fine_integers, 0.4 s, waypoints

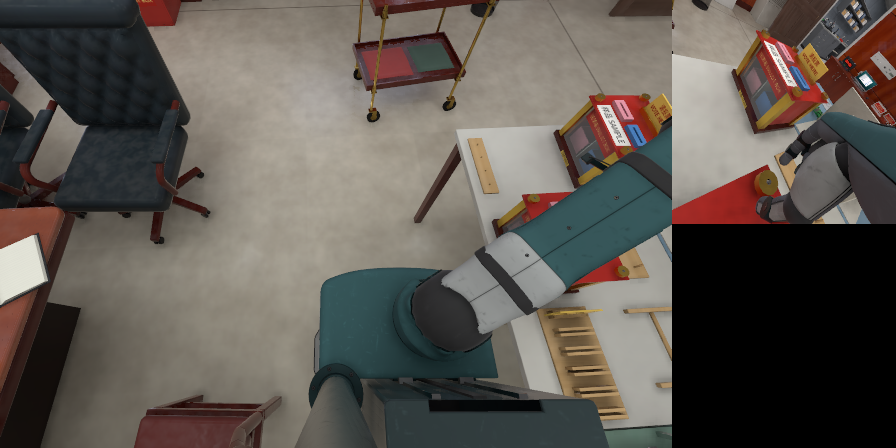R 407 -534 1022, -2 -1 -100, 55 -84 0, 28, tips 15 17 124, 15 76 125, 7 43 75. Base. Head 0 66. Camera 0 173 1716, 41 0 -91, 0 -100 0
40735,-53448,102231,30080,8983,-312,2770,1539,1716,12399,1496,7639,12547,665,4332,7450,0,0,0,-14,11509

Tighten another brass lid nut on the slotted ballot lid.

40727,-53470,101244,30089,8842,-179,2778,1548,1696,12400,1524,7650,12513,665,4377,7400,-18,0,-2,-21,11504
